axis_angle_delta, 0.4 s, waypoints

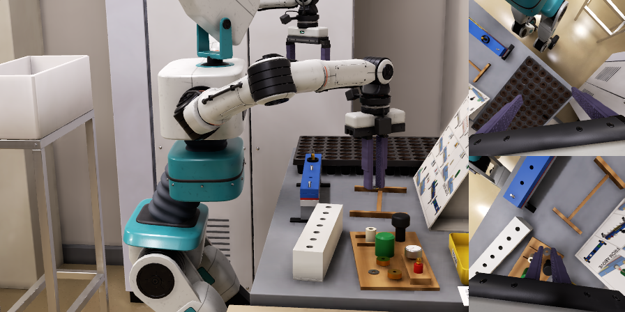R 454 -273 122, 1 -1 -100, 92 40 0, 19. L 322 356 261, 0 0 -100, -70 71 0, 128. Base. Camera 252 -1898 615, -7 96 -25, 100 7 -3

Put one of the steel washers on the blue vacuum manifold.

right position: -5.0 14.4 1.7; rotation: 0.05 0.05 -1.00 11.3; gripper: 0.0
left position: 0.0 0.0 0.0; rotation: -0.86 -0.51 -0.06 0.1
base: 0.0 0.0 0.0
